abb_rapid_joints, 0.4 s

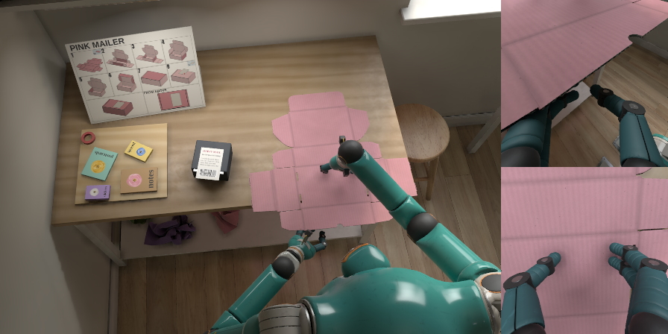R joints 54 2 -25 71 14 -100 128, 542 -25 821, 23 -3 -97, 0 -100 4, 72, tips 0 -45 145, 12 44 147, -12 44 147. L joints 3 37 -41 116 17 -29 99, 358 71 745, 61 -59 -53, -69 -72 0, 16, tips 0 17 145, 12 -16 147, -12 -16 147. Torso joints 487. Base. Camera -128 297 2286, 44 -2 -90, -9 -100 -3
T_ROB_R: MoveAbsJ [54.3,2.0,-24.5,70.7,14.4,-100.0,127.6], vmax, fine, tool0;
T_ROB_R: g_MoveTo 71.9;
T_ROB_R: Set_thumb [0.0,-44.6,145.4];
T_ROB_R: Set_index [11.5,44.5,146.6];
T_ROB_R: Set_middle [-11.5,44.2,146.6];
T_ROB_L: MoveAbsJ [3.1,37.0,-40.9,115.9,16.6,-29.5,98.7], vmax, fine, tool0;
T_ROB_L: g_MoveTo 15.6;
T_ROB_L: Set_thumb [0.0,17.0,145.4];
T_ROB_L: Set_index [11.5,-15.9,146.7];
T_ROB_L: Set_middle [-11.5,-15.6,146.6];
Set_torso [486.6];
Set_base [0.0,0.0,0.0];

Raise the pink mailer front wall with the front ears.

T_ROB_R: MoveAbsJ [54.0,1.9,-25.1,69.3,13.9,-98.6,127.8], vmax, fine, tool0;
T_ROB_R: g_MoveTo 82.9;
T_ROB_R: Set_thumb [0.0,-54.6,145.5];
T_ROB_R: Set_index [11.5,44.9,146.6];
T_ROB_R: Set_middle [-11.5,45.4,147.6];
T_ROB_L: MoveAbsJ [0.6,33.7,-37.6,125.8,12.9,-42.4,100.7], vmax, fine, tool0;
T_ROB_L: g_MoveTo 15.9;
T_ROB_L: Set_thumb [0.0,16.8,146.1];
T_ROB_L: Set_index [11.5,-15.7,146.8];
T_ROB_L: Set_middle [-11.5,-15.6,146.8];
Set_torso [485.5];
